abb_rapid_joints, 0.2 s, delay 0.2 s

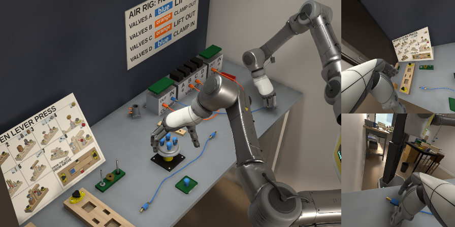R joints 25 109 -90 88 -34 72 39, 188 -616 19, -29 -4 -96, -15 99 1, 20, tips 16 26 122, 18 77 123, 7 47 80, -11 43 71. L joints 92 33 -59 100 62 -99 80, 674 -31 355, 0 0 -100, -100 0 0, 104, tips 9 10 133, 25 -112 135, 6 -113 135, -11 -113 131. Torso joints 731. Base. Camera 775 931 1276, -6 -76 -64, -100 6 3
T_ROB_R: MoveAbsJ [25.4,109.3,-90.5,87.8,-33.6,71.5,38.7], vmax, fine, tool0;
T_ROB_R: g_MoveTo 20.1;
T_ROB_R: Set_thumb [15.6,25.6,122.0];
T_ROB_R: Set_index [17.6,76.5,123.0];
T_ROB_R: Set_middle [7.1,47.3,79.8];
T_ROB_R: Set_ring [-10.6,43.3,70.9];
T_ROB_L: MoveAbsJ [92.3,32.8,-59.4,100.1,61.8,-99.0,80.4], vmax, fine, tool0;
T_ROB_L: g_MoveTo 103.7;
T_ROB_L: Set_thumb [8.8,9.9,133.1];
T_ROB_L: Set_index [24.9,-112.5,134.8];
T_ROB_L: Set_middle [6.5,-112.5,135.3];
T_ROB_L: Set_ring [-11.4,-113.2,131.3];
Set_torso [730.5];
Set_base [0.0,0.0,0.0];

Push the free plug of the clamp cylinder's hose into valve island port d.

T_ROB_R: MoveAbsJ [24.7,107.8,-90.7,87.0,-33.5,70.3,38.3], vmax, fine, tool0;
T_ROB_R: g_MoveTo 11.1;
T_ROB_R: Set_thumb [17.0,32.2,121.9];
T_ROB_R: Set_index [18.5,69.9,123.0];
T_ROB_R: Set_middle [7.1,47.4,79.9];
T_ROB_R: Set_ring [-10.6,43.0,70.8];
